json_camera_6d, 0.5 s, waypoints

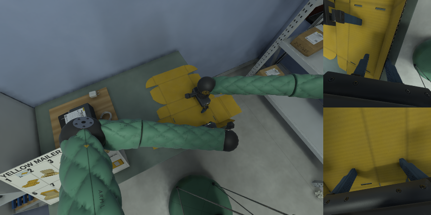R 224 -26 917, 3 39 92, -42 -83 37, 109. L 224 126 786, -14 0 99, 36 93 5, 41. Base. Camera 1655, -3 -39 -92
{"right": {"position": [0.224, -0.026, 0.917], "rotation": [-0.906, 0.397, -0.146, -0.422, -0.828, 0.368], "gripper": 0.109}, "left": {"position": [0.224, 0.126, 0.786], "rotation": [0.922, -0.366, 0.124, 0.362, 0.931, 0.054], "gripper": 0.041}, "base": [0.000, 0.000, 0.000]}

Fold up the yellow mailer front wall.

{"right": {"position": [0.225, -0.023, 0.923], "rotation": [-0.904, 0.402, -0.147, -0.427, -0.828, 0.363], "gripper": 0.110}, "left": {"position": [0.229, 0.143, 0.790], "rotation": [0.922, -0.365, 0.126, 0.355, 0.930, 0.095], "gripper": 0.041}, "base": [0.000, 0.000, 0.000]}
